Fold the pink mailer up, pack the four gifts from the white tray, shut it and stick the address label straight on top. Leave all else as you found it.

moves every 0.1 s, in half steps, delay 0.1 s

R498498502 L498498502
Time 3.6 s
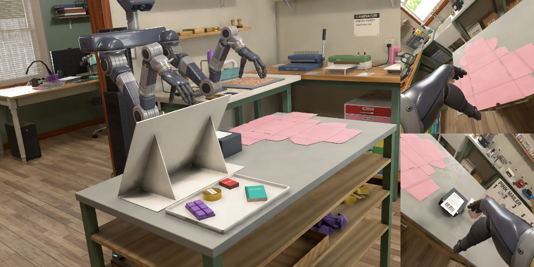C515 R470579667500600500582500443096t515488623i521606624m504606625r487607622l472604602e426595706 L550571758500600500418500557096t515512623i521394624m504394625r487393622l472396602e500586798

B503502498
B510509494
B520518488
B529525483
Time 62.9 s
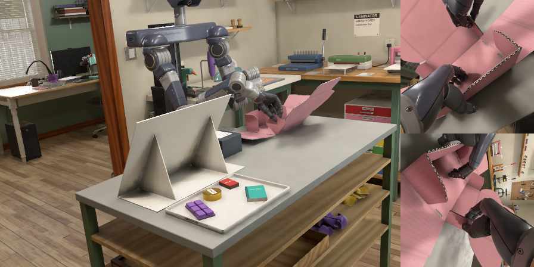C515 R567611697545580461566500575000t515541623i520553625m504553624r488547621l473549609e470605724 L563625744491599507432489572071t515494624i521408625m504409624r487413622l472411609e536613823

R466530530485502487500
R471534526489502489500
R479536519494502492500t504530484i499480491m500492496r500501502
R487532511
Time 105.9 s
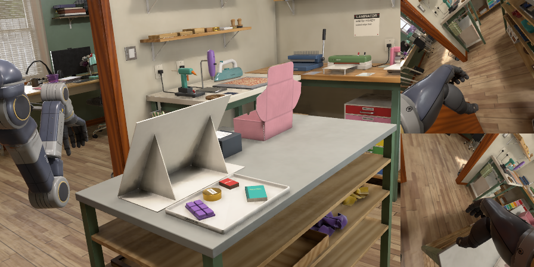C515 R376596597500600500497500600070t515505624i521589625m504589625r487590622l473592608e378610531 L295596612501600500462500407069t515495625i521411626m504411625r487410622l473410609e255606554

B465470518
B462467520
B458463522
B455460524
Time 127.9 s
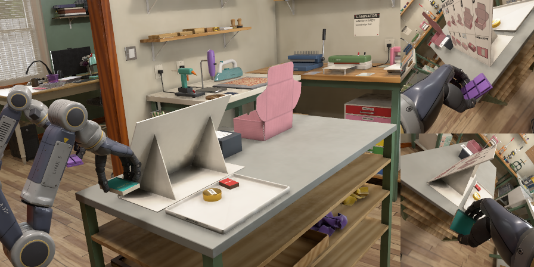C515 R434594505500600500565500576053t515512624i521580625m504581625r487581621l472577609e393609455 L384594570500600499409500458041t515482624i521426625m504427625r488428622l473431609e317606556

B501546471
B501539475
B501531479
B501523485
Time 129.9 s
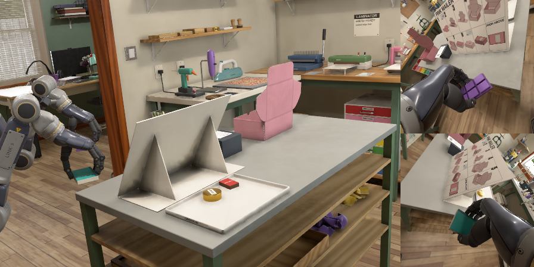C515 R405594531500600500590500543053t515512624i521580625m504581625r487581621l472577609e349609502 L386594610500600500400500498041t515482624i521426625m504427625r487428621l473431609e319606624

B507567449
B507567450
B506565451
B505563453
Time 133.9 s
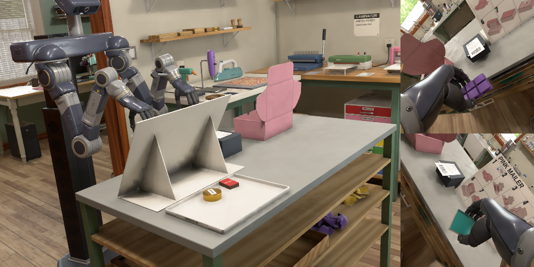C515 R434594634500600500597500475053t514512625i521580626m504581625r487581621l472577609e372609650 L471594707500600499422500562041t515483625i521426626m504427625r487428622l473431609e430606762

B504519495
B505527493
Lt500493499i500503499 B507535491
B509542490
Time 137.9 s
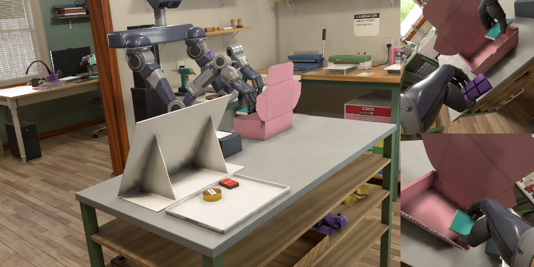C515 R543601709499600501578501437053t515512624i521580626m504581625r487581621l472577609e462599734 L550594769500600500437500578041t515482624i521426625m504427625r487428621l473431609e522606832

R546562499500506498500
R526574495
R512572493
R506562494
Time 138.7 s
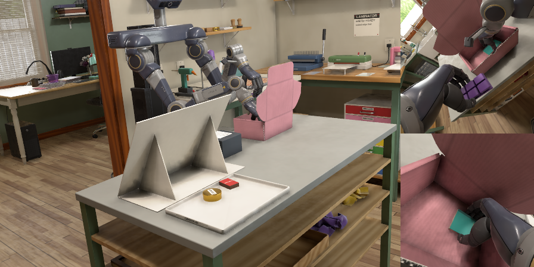C515 R554626708499600500576501435054t515512624i521580625m504581625r487581621l472577609e461601737 L550594769500600500437500578041t515482624i521426625m504427625r487428621l473431609e522606832

Rt500498500i500502500m500502500r500502500l500503500
Rt500497500i500504500m500504500r500504500l500504500
Rt500496500i500505500m500505500r500505500l500505500
Rt500494500i500509500m500507500r500506500l500509500
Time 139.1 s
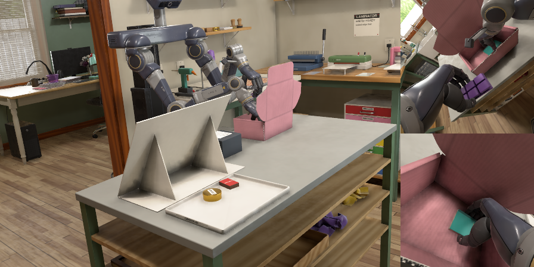C515 R554626708500600500576500435059t515509624i521582626m504583625r487584621l472580609e460601737 L550594769500600500437500578041t515482624i521426625m504427625r487428621l473431609e522606832

Rt500496500i500509500m500507500l501508500
Rm500506500
Ri500501500l500503499
R498492500i500498500
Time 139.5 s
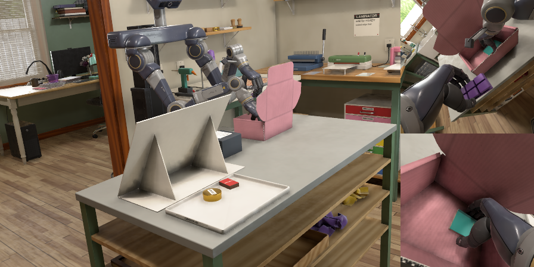C515 R554626708500600500576500435072t515504625i521591626m504590625r487589621l473589609e460601737 L550594769500600500437500578041t515482624i521426625m504427625r487428621l473431609e522606832

R496450498500502500500
R496412496t500501500m500499500
R496434498m500497500
R498476500
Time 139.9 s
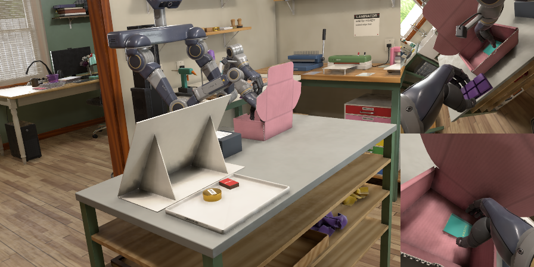C515 R553614707500600500575500434071t515504624i521589626m504591625r487589621l473589609e463598736 L550594769500600500437500578041t515482624i521426625m504427625r487428621l473431609e522606832

hold
hold
hold
hold
R478456499
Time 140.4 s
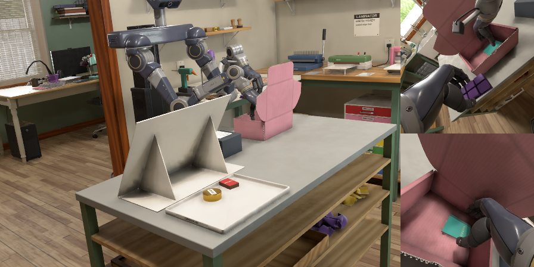C515 R553613707500600500575500434070t515505624i521589626m504589625r487589621l473589609e464597736 L550594769500600500437500578041t515482624i521426625m504427625r487428621l473431609e522606832

R456418494500498498500
R433422488
R413446481500496500500 L498498492
R391464478500492502500 L497502446500496500500
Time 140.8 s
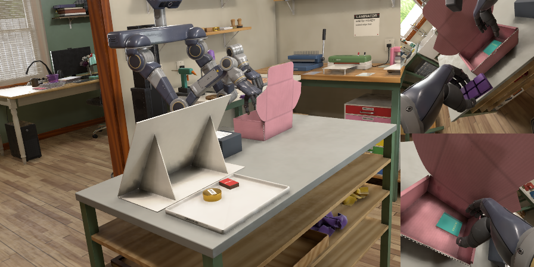C515 R545600706501600500576499435069t515505624i521589626m504589625r487589621l473589609e464597734 L550594769500600499437500578041t515482624i521426625m504427625r487428621l473431609e522606832

R375478479500488502500 L496506398500492500500
R365488484502482502500 L497508376500490498500
R359492490502478502500 L499508374500488498500
R362492496500476502500 L499506376500488498500
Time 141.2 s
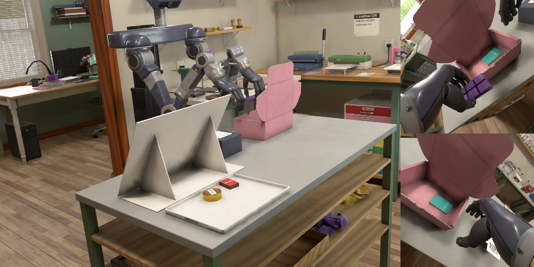C515 R519595702501600500581499442069t515505624i521589626m504589625r487589621l473589609e452604733 L550596751500600500433500574041t515482624i521426625m504427625r487428621l473431609e527601823

R376492501500478502500 L497504380498490498500
R426494502500486502500 L500508388498492500500
R474498501 L506518399498492500500
L509534419498492498500
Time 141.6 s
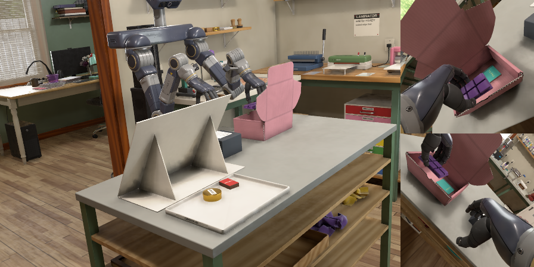C515 R495593701501600500589499455069t515505624i521589626m504589625r487589621l473589609e442609734 L550598724500600501428499569041t515482624i521426625m504427625r487428621l473431609e530592805

L509546439498494498500
L506556464e494500492
L507562482
L506560496
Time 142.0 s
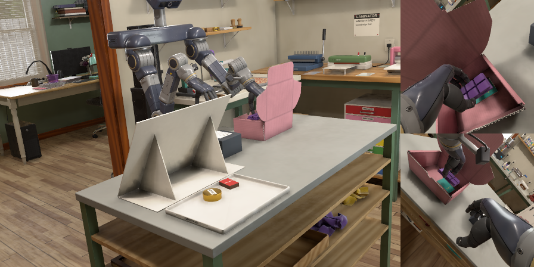C515 R495593701500600500589500455069t515505624i521589626m504589625r487589621l473589609e442609734 L552608709500600501425499566041t515482624i521426625m504427625r487428621l473431609e528588798

L502554500
L502546502
L502536504t500492499i499504500m500504499r500501500
L500518504t500497500i500501500m500501500
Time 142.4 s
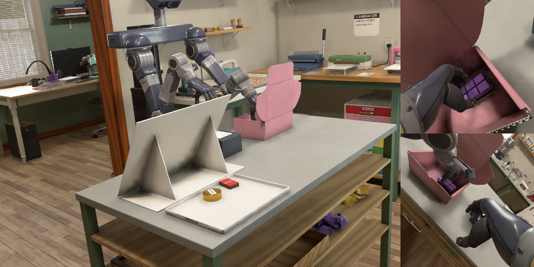C515 R494593701500600500589500455069t515505624i521589626m504589625r487589621l473589609e442609734 L553620708500600500425500566041t515482624i521426625m504427625r487428621l473431609e526592801

L498508504t500501500i500499500m500499500r500499500l500499500
Lt500501500i500497500m500497501r500497500l500497500
Lt500503500i500496500m500496501r500496500l500496500
Lt500504500i500495500m500495500r500495500l500495500
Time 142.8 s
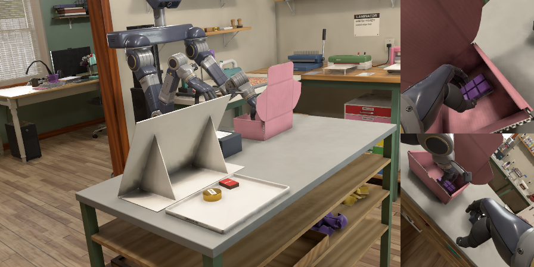C515 R494593701500600500589500455069t515505624i521589626m504589625r487589621l473589609e442609734 L553622708501600499425501566044t515484625i521425625m504426625r487427621l473430609e526593801

Lt500510500i500489500m500488500r500488500l500486500
Lt500509500i500492500m500486500l500487500
Lt500505500m500486500
Lt500500499m500497500l500497500
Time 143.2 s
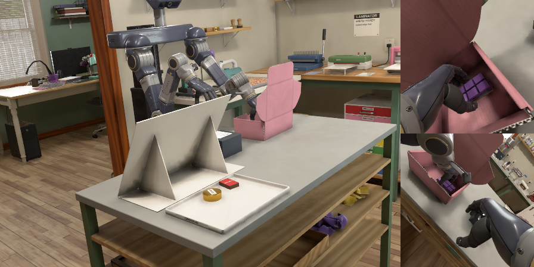C515 R494593701500600500589500455069t515505624i521589626m504589625r487589621l473589609e442609734 L553623708500600500425500566063t515493625i521415626m504415626r487416622l473416610e526593802

L500488502t500498500m500503500l500497500
L496442508
L495396516
L494396532500502500500
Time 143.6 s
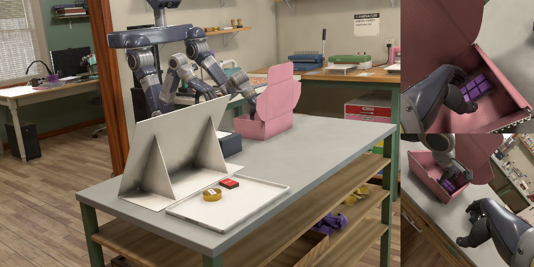C515 R495593701500600500589500455069t515505624i521589626m504589625r487589621l473589609e442609734 L553618709500600500425500566064t515492624i521414625m504413625r487414621l473411609e526592801

L493418552500504500500l499499500e523490513
L496444578500506500500
L498468600500508502500
L496484614502510502500
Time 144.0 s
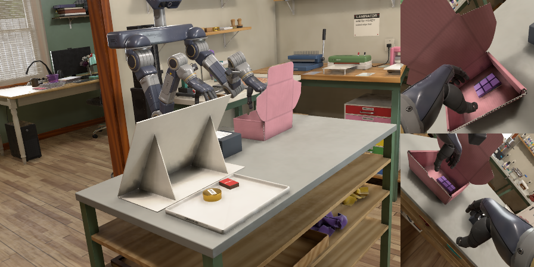C515 R494593701500600500589500455069t515505624i521589626m504589625r487589621l473589609e442609734 L552599720501600499427501568063t515492625i521414625m504414625r487414621l472411609e531591804

R502498506 L497492624502510500500
R517498523 L497494626502510500500
R530498538 L495492626502510502500
R522498531 L495492628502510502500
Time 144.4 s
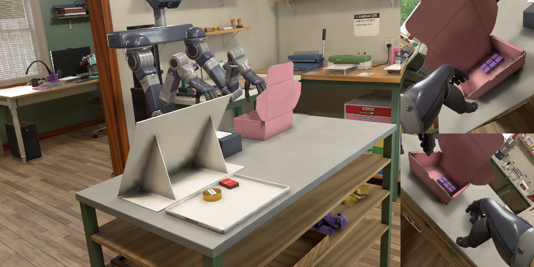C515 R496593703500600500589500455069t515505624i521589626m504589625r487589621l473589609e443609734 L551597746501600499432501573063t515492625i521414625m504414625r487414621l472411609e528600820

L497494620502510500500
L496496574
L497500524502502502500
L498502502e506496506
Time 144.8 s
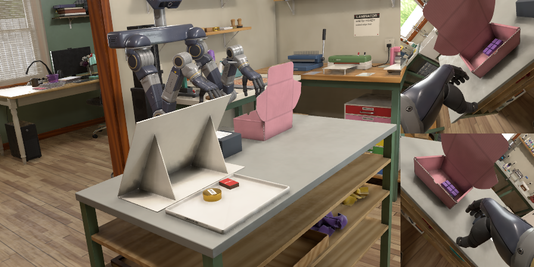C515 R499593707500600500589500455069t515505624i521589626m504589625r487589621l473589609e444608735 L551595769501600499437502577063t515492625i521414625m504414625r487414621l472410609e521607832

hold
hold
hold
B499496501
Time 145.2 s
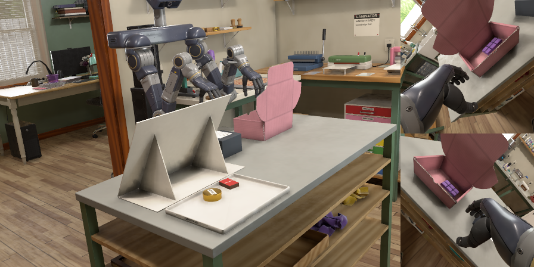C515 R499593707500600500589500455069t515505624i521589626m504589625r487589621l473589609e443608735 L551596769500600500437500578063t515492625i521414625m504414625r487414621l472410609e521606833

B498488504
R496500498 B497480506
B496472508
B494464510
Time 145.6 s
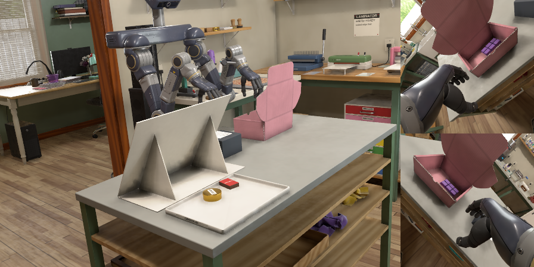C515 R497593705500600500590500456069t515505624i521589626m504589625r487589621l473589609e441608732 L548596768499600499436500577063t515492625i521414625m504414625r487414621l472410609e517606831

B493457513
B492451515
B492446516
B491441517
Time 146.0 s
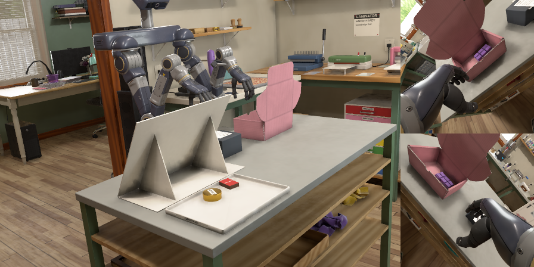C515 R487593694500600500591500459069t515505624i521589626m504589625r487589621l473589609e429608719 L535595759500600500433500575063t515492625i521414625m504414625r487414621l472410609e503606821

B490437518
B490435519
B490433520
L498498500 B490432521
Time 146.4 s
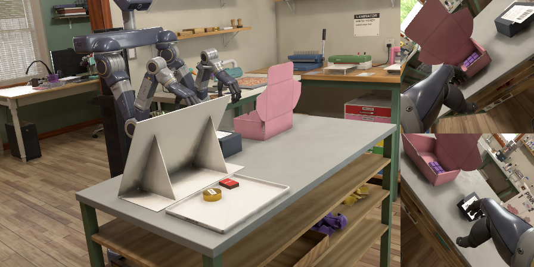C515 R473593677500600500594500465069t515505624i521589626m504589625r487589621l473589609e414608700 L517595745500600500429500571063t515492625i521414625m504414625r487414621l472410609e481606806

B490433520
B490435519
B490437519
B491440518
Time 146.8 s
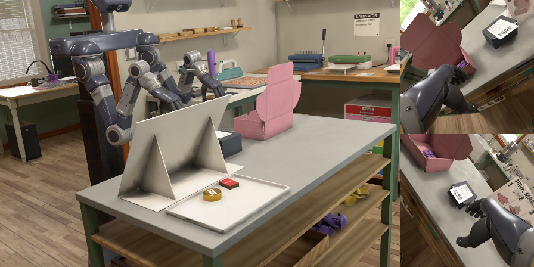C515 R457593657500600500596500471069t515505624i521589626m504589625r487589621l473589609e395608673 L496595728500600500424500565063t515492625i521414625m504414625r487414621l472410609e454606783

B491444517
B492449515
B493455513
B494462511
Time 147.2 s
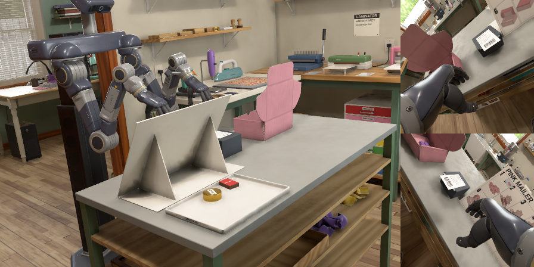C515 R447593643500600500597500476069t515505624i521589626m504589625r487589621l473589609e387608659 L484595715500600500422500562063t515492625i521414625m504414625r487414621l472410609e442606771

B495470509
B496478507
B498485504
B499493502
